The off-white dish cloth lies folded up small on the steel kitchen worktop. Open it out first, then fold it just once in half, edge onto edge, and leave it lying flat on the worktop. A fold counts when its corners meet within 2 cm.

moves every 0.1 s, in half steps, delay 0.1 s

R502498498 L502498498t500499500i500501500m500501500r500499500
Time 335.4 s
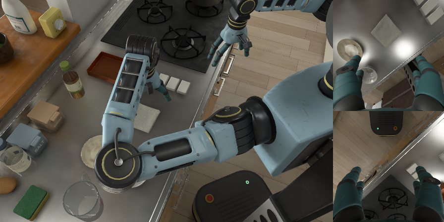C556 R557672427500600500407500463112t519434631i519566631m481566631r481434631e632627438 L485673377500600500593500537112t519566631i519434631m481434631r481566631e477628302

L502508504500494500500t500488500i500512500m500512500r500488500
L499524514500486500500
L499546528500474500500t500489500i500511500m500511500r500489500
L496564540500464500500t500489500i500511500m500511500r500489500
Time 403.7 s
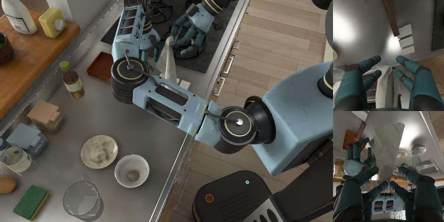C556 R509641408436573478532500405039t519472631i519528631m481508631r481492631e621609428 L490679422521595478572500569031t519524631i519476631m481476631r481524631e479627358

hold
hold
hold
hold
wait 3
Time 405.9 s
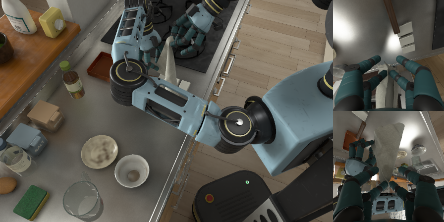C556 R509641408436573478532500405039t519472631i519528631m481508631r481492631e621609428 L490679421522595478572500569031t519524631i519476631m481492631r481509631e478627357

hold
hold
hold
hold
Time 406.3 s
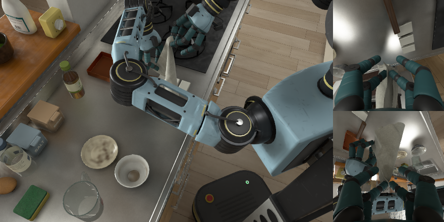C556 R509641408436573478532500405039t519472631i519528631m481508631r481492631e621609428 L490679421522595478572500569031t519524631i519476631m481492630r481508631e478627357

hold
hold
hold
hold
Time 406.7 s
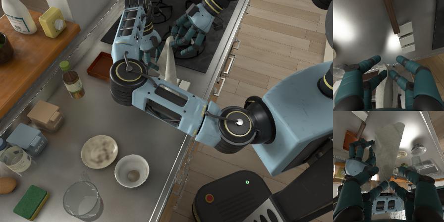C556 R509641408436573478532500405039t519472631i519528631m481508631r481492631e621609428 L490679421522595478572500569031t519524631i519476631m481492630r481508631e478627357

hold
hold
hold
hold
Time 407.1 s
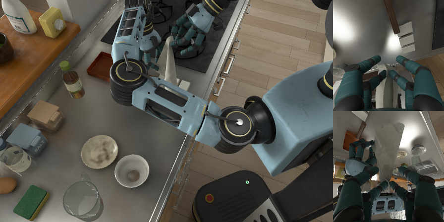C556 R509641408436573478532500405039t519472631i519528631m481508631r481492631e621609428 L490679421522595478572500569031t519524631i519476631m481492630r481508631e478627357

hold
hold
hold
hold
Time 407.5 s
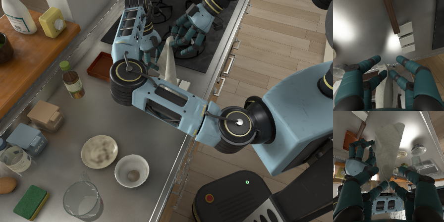C556 R509641408436573478532500405039t519472631i519528631m481508631r481492631e621609428 L490679421522595478572500569031t519524631i519476631m481492630r481508631e478627357

hold
hold
hold
hold
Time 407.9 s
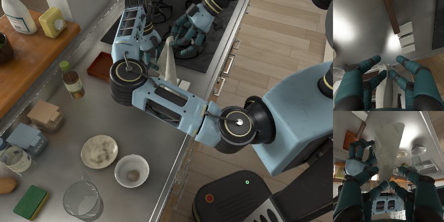C556 R509641408436573478532500405039t519472631i519528631m481508631r481492631e621609428 L490679421522595478572500569031t519524631i519476631m481492630r481508631e478627357

hold
hold
hold
hold
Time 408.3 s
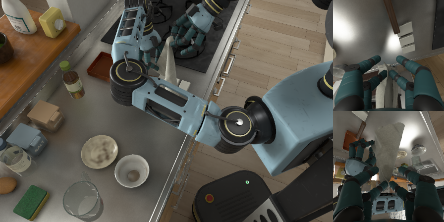C556 R509641408436573478532500405039t519472631i519528631m481508631r481492631e621609428 L490679421522595478572500569031t519524631i519476631m481492630r481508631e478627357

hold
hold
hold
hold
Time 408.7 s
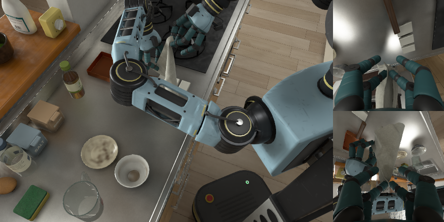C556 R509641408436573478532500405039t519472631i519528631m481508631r481492631e621609428 L490679421522595478572500569031t519524631i519476631m481492630r481508631e478627357

hold
hold
hold
hold
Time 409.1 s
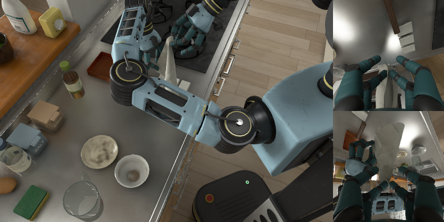C556 R509641408436573478532500405039t519472631i519528631m481508631r481492631e621609428 L490679421522595478572500569031t519524631i519476631m481492630r481508631e478627357

hold
hold
hold
hold
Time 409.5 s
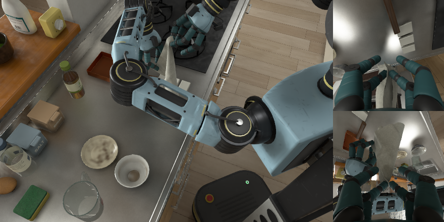C556 R509641408436573478532500405039t519472631i519528631m481508631r481492631e621609428 L490679421522595478572500569031t519524631i519476631m481492630r481508631e478627357

hold
hold
hold
hold
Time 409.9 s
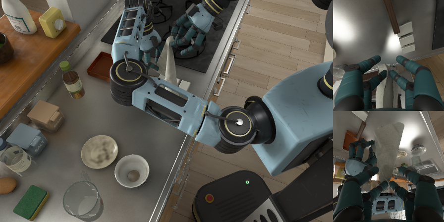C556 R509641408436573478532500405039t519472631i519528631m481508631r481492631e621609428 L490679421522595478572500569031t519524631i519476631m481492630r481508631e478627357

hold
hold
hold
hold
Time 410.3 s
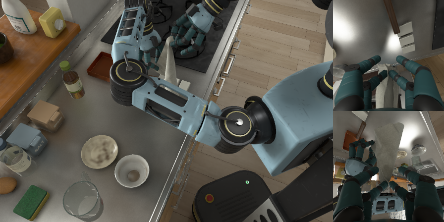C556 R509641408436573478532500405039t519472631i519528631m481508631r481492631e621609428 L490679421522595478572500569031t519524631i519476631m481492630r481508631e478627357

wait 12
Re496514506
Re489540514
Re485564519
Re481582519
R504498498e481572513 L498494498500498500500
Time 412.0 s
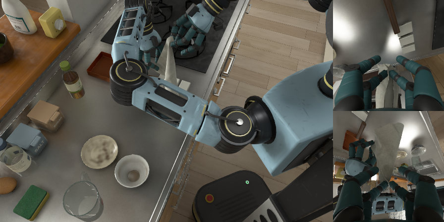C556 R509641407436573478533500405039t519472631i519528631m481508631r481492631e619616430 L490679421522595478572500569031t519524631i519476631m481492630r481508631e478627357

R506496498 L488484495502494502500
R510492494 L470468495502486502500
R514490493 L452450492502478504500
R519490489 L439438487502472504500
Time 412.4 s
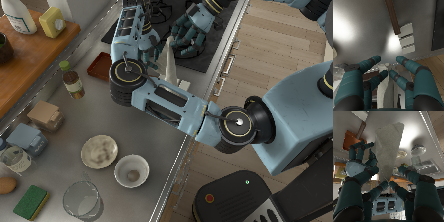C556 R510640407436573478532500405039t519472631i519528631m481508631r481492631e618621431 L487676421522595479569500572031t519524631i519476631m481492630r481508631e478626355

R519490487 L431432481504468504500
R517494479 L429434471504466506500e491478470
R513498471 L430438459504464506500e490476457
R510506460500500502500 L433446443502464504500e487484447
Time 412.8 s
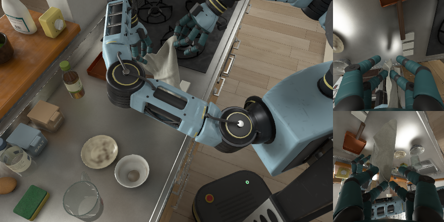C556 R512639405436573478532500405039t519472631i519528631m481508631r481492631e620620432 L477667418523596485556500583031t519524631i519476631m481492630r481508631e476623350

R504514450 L439458429502464504500
R501522442 L448470417500466502500
R497530434498498504500 L456482408500468502500
R495534430 L463490402500470500500
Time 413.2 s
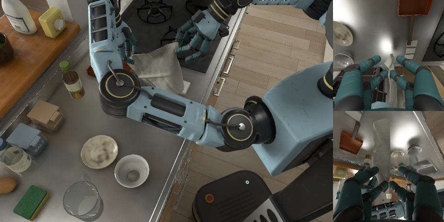C556 R512642398435573478532500405039t519472631i519528631m481508631r481492631e619621431 L467660408523597490539500592031t519524631i519476631m481492630r481508631e473623339

R494538426 L469496398500472500500
R494542424500500504500 L475500397498474500500
R494544420500500504500 L479504395498476500500
R496546418498502506500e473502485 L483504395498478502500
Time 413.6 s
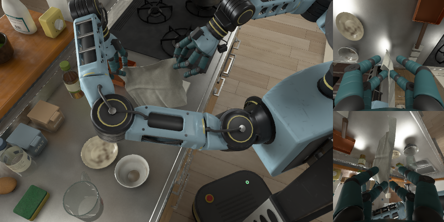C556 R511648387434571478532500405039t519472631i519528631m481508631r481492631e616622430 L462660393525597495525499597031t519524631i519476631m481492630r481508631e472627324

R498550416e469498480 L485506395500480504500
R500544424498502504500 L488504407500484504500
R503536440498502504500 L493504430
R504526456 L496504450498494502500
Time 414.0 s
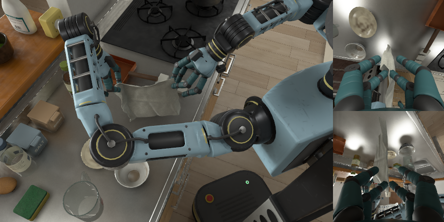C556 R509655374432570478531500405039t519472631i519528631m481508631r481492631e612621427 L459661377523597498514499599031t519524631i519476631m481492630r481508631e473633311

R504520468 L500504464498496500500
R503518472500500502500 L500500468498496502500
R503518470500500502500 L498498468500494502500e507508476
R504518466 L498498464500494502500
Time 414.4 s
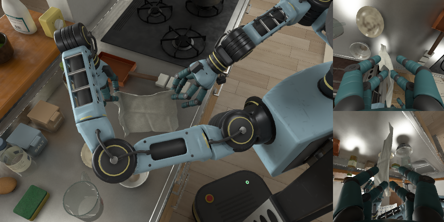C556 R510658369431569478531500405039t519472631i519528631m481508631r481492631e610622426 L458662372523597498512500599031t519524631i519476631m481492630r481508631e475635307

R504524458500502504500 L496500454500492502500e512510467
R504530452e485504487 L497502446500492504500e518496455
R504528454500502504500e477510483 L496500450500492504500
R504522462e481508485 L498498458
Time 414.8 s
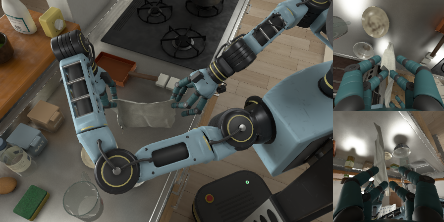C556 R510662363430568478530500405039t519472631i519528631m481508631r481492631e607622424 L457662365522598499507499600031t519524631i519476631m481492630r481508631e477636300

Re486506489 L501496474
R505506488
hold
hold
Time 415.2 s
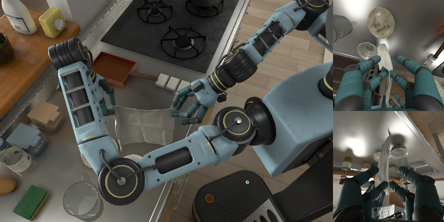C556 R510665359429567478529500404039t519472631i519528631m481508631r481492631e605623423 L457662361520598499506500600031t519524631i519476631m481492630r481508631e478635298

hold
hold
R502500498 L502498498
hold
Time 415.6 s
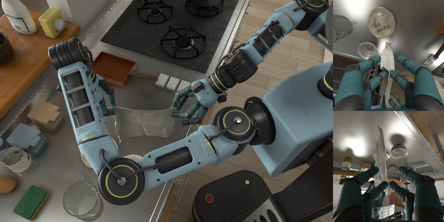C556 R510665359429567478530500404039t519472631i519528631m481508631r481492631e605623423 L457662361520598499506500600031t519524631i519476631m481492630r481508631e478635298

hold
hold
hold
hold
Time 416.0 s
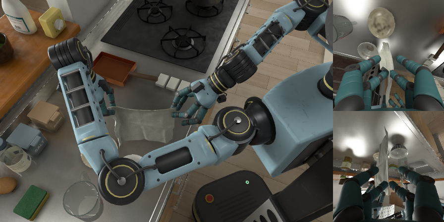C556 R510665359429567478530500404039t519472631i519528631m481508631r481492631e605623423 L457662361521598499506500600031t519524631i519476631m481492630r481508631e478635298

hold
hold
hold
hold
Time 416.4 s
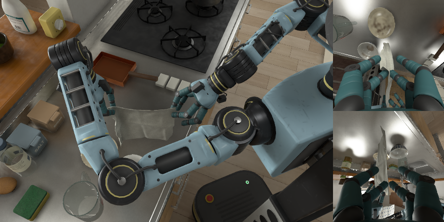C556 R510665359429567478530500404039t519472631i519528631m481508631r481492631e605623423 L457662361521598499506500600031t519524631i519476631m481492630r481508631e478635298

hold
hold
hold
hold
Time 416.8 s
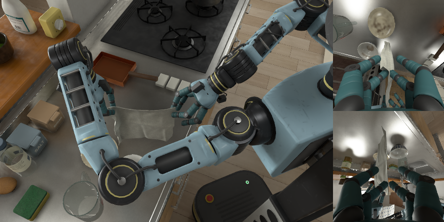C556 R510665359429567478530500404039t519472631i519528631m481508631r481492631e605623423 L457662361521598499506500600031t519524631i519476631m481492630r481508631e478635298

hold
hold
hold
hold
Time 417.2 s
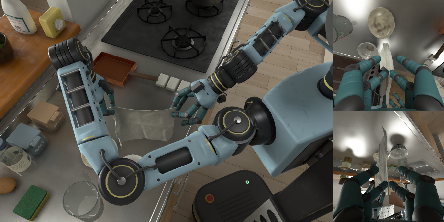C556 R510665359429567478530500404039t519472631i519528631m481508631r481492631e605623423 L457662361521598499506500600031t519524631i519476631m481492630r481508631e478635298

hold
hold
hold
hold
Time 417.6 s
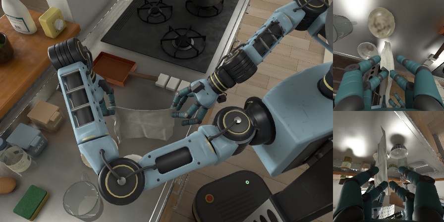C556 R510665359429567478530500404039t519472631i519528631m481508631r481492631e605623423 L457662361521598499506500600031t519524631i519476631m481492630r481508631e478635298

hold
hold
hold
hold
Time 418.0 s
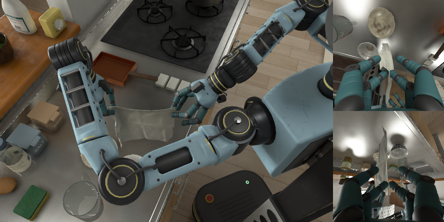C556 R510665359429567478530500404039t519472631i519528631m481508631r481492631e605623423 L457662361521598499506500600031t519524631i519476631m481492630r481508631e478635298

R502514500 L502514500
R502532504498502500500 L500530504500498500500
R501554516 L499554518498498500500
R502568532498504496500 L500566534498498502500
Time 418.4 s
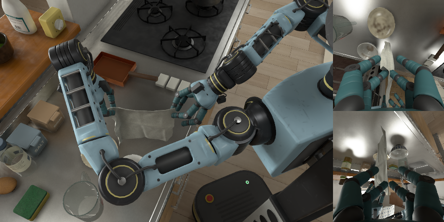C556 R509667360429567478529500404039t519472631i519528631m481508631r481492631e605625423 L456665361521598499505500600031t519524631i519476631m481492630r481508631e478635297

R505566556498506492500 L503566558496500504500
R508558574500506490500 L506558576496500504500
R510552585499508486500 L508554586494500506500
R510552587499510482500 L510556589492500508500
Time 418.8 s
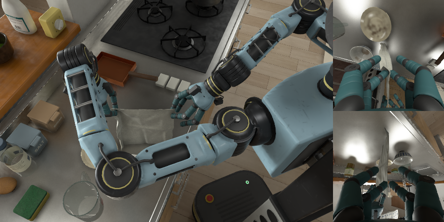C556 R510676366431569479527498404039t519472631i519528631m481508631r481492631e607628426 L456674368520598497505502600031t519524631i519476631m481492630r481508631e476635302

R510558581499512478500 L508562584490500510500
R508564574497512478500e506516506 L508568580490500510500
R509568570497512474500 L508574576487500511500
R509570569495514472500 L508576574485502511500
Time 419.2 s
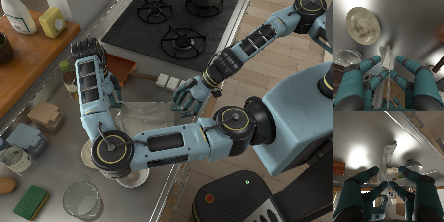C556 R511687381438576482521494402039t519472631i519528631m481508631r481492631e610631428 L457684383516598490505509599031t519524631i519476631m481492630r481508631e472637317

R509568569494516468500 L510576575483502513500
R509566570494516466500 L510574577483502513500
R509566570492516466500 L510574579483502515500
R507566570492516466500 L510574579483502515500
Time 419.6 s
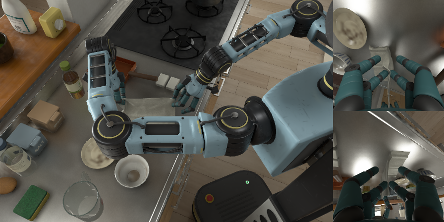C556 R512698392450585484511488401039t519472631i519528631m481508631r481492631e609636428 L457696394510598481505519598031t519524631i519476631m481492630r481508631e471640333

R507566570492514468500 L508574578483502515500
R507564568491514470500 L508574574483504513500
R505560562491512474500 L509568569485504513500
R505554554493510476500 L509560559487504511500
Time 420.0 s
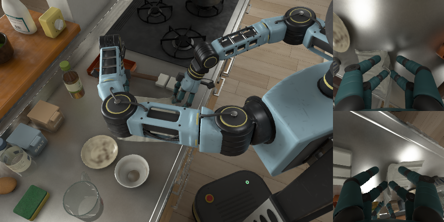C556 R512708403465592483501482402039t519472631i519528631m481508631r481492631e606643425 L458708406504596472505528596031t519524631i519476631m481492630r481508631e475645350

R506542542495508482500 L508546546492502510500
R505530528497506486500 L506532534494502508500
R505518518 L505520520
hold
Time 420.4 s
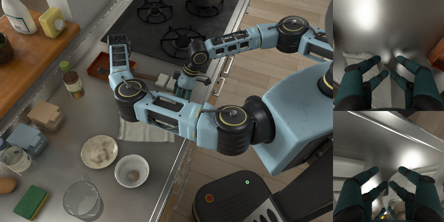C556 R513715410474595481495479402039t519472631i519528631m481508631r481492631e603647421 L458716413500594466505534594031t519524631i519476631m481492630r481508631e480648360

hold
hold
hold
R502498498t500506500i500494500m500515500r500486500 Lt500498500i500502500m500485501r500514500
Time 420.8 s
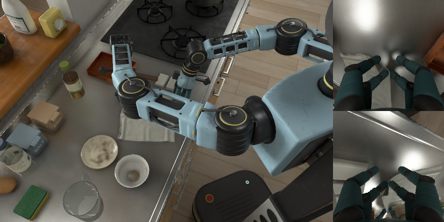C556 R513716411475595481494479402039t519472631i519528631m481508631r481492631e602647421 L459717414499594466505534594031t519524631i519476631m481492630r481508631e481648361

Rm500518500r500482500 Lm500482500r500518500
Rm500515500r500485500 Lm500485500r500515500
Rm500506500r500494500 Lm500494500r500506500
Rm500500499r500500501 Lm500499500r500500501
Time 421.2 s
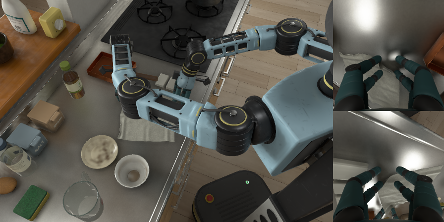C556 R513716411475595481494479402028t519478631i519523631m481523631r481477631e602647421 L459717414498594466505534594027t519522631i519478631m481477631r481523631e481648361

Rm500498500r500502500 Lm500501500r500498500
hold
Rr500501500 Lm500501500
R504496500 L504496500
R504486504 L504490510
R504474510 L505480520
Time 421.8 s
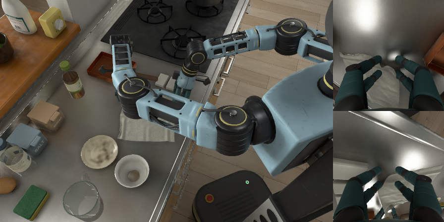C556 R513716411475595481494479402028t519478631i519522631m481522631r481478631e602647421 L459716414498594466505534594027t519522631i519478631m481477631r481522631e481648361

R497462514504498506500e500478506 L509464526506500500500
R489458515509498512500 L515456525512500501500
R477464515517496521500 L523460515524500499500
R467474512521494527500 L530472505534500500500
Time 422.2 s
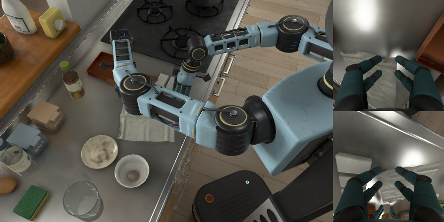C556 R512711413471594483496481402028t519478631i519522631m481522631r481478631e603643423 L460712418498595469504531595027t519522631i519478631m481478631r481522631e481646361

R464484508525494531500 L536482498540502498500
R464488508525494531500 L536488494542500498500e464490414
R470490507521494529500 L534490494538500496500e472490425
R476492507517494523500 L530492495530500497500
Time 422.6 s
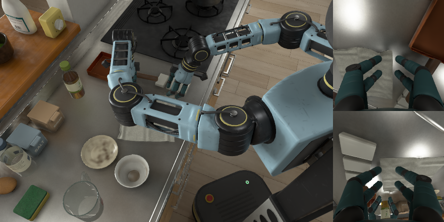C556 R506708415458590494501494400028t519478631i519522631m481522631r481478631e604642423 L464709419498599489505511599027t519522631i519478631m481478631r481522631e475644348

R486494505511496517500 L520494497520500497500
hold
hold
L504498498
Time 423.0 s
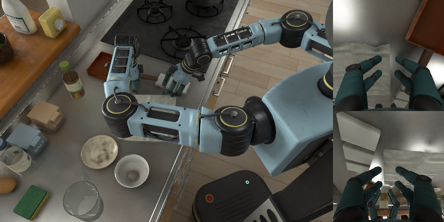C556 R503707416450587498503500400028t519478631i519522631m481522631r481478631e605641424 L467708419499600500505500600027t519522631i519478631m481478631r481522631e473644343

hold
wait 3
R502502498 L502502498
R502506498 L502506498
R502510498500502500500 L500510496
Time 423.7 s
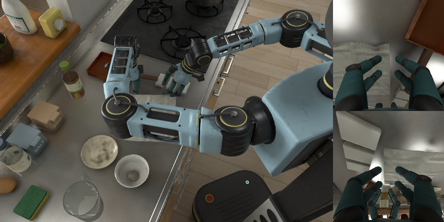C556 R503708416450587498503500400028t519478631i519522631m481522631r481478631e605642424 L467709419500600500505500600027t519522631i519478631m481478631r481522631e473644343

R504512498 L500512496
R504512498 L500512496
R504512500500502500500 L500514496
R502512500 L500514496500498500500
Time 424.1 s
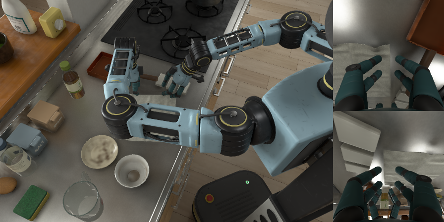C556 R503710416450587499503500400028t519478631i519522631m481522631r481478631e604643424 L467711419500600500505500600027t519522631i519478631m481478631r481522631e473644343

R502512500500504500500 L500514496
R502512498 L500514496
R502512498 L500514496
R504512498e496502496 L500514496
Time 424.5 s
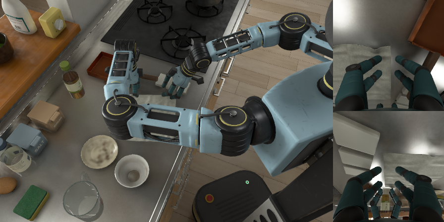C556 R502712416450587499501500400028t519478631i519522631m481522631r481478631e604644423 L466713418500600500504500600027t519522631i519478631m481478631r481522631e473645343

R504512498502502500500 L500514496
R504512500 L502514496
R502512498 L502514498
R502512498 L502514498
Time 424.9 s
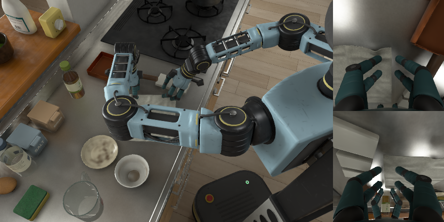C556 R503714416450587500500500400028t519478631i519522631m481522631r481478631e603644423 L466716418500600500504500600027t519522631i519478631m481478631r481522631e473646343

R502514498 L502514498
R504512500 L502514498
R504510500 L502510498
R504506498
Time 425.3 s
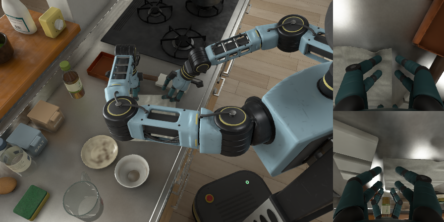C556 R502716416450587500500500400028t519478631i519522631m481522631r481478631e603645422 L466718418500600500504500600027t519522631i519478631m481478631r481522631e474647343

R504504498 L502502498
hold
L502500498
R502500498 L502500500
